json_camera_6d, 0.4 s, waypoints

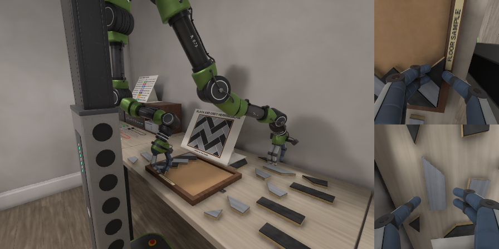R 455 179 890, 0 98 21, -80 13 -58, 60, tips 0 -39 145, 12 39 146, -12 39 146. L -120 215 853, 5 97 25, -77 20 -61, 21, tips 0 19 146, 12 -19 147, -12 -19 147. Base. Camera 1235, -1 -98 -21
{"right": {"position": [0.455, 0.179, 0.890], "rotation": [0.596, 0.170, -0.785, -0.803, 0.128, -0.582], "gripper": 0.060, "thumb": [0.000, -0.039, 0.145], "index": [0.012, 0.039, 0.146], "middle": [-0.012, 0.039, 0.146]}, "left": {"position": [-0.120, 0.215, 0.853], "rotation": [0.639, 0.160, -0.752, -0.767, 0.200, -0.610], "gripper": 0.021, "thumb": [0.000, 0.019, 0.146], "index": [0.012, -0.019, 0.147], "middle": [-0.012, -0.019, 0.147]}, "base": [0.000, 0.000, 0.000]}

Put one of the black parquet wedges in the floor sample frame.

{"right": {"position": [0.455, 0.179, 0.890], "rotation": [0.596, 0.170, -0.785, -0.803, 0.128, -0.582], "gripper": 0.060, "thumb": [0.000, -0.038, 0.145], "index": [0.012, 0.039, 0.146], "middle": [-0.012, 0.038, 0.146]}, "left": {"position": [-0.120, 0.215, 0.853], "rotation": [0.639, 0.160, -0.752, -0.767, 0.200, -0.610], "gripper": 0.030, "thumb": [0.000, 0.023, 0.146], "index": [0.012, -0.024, 0.147], "middle": [-0.012, -0.025, 0.147]}, "base": [0.000, 0.000, 0.000]}
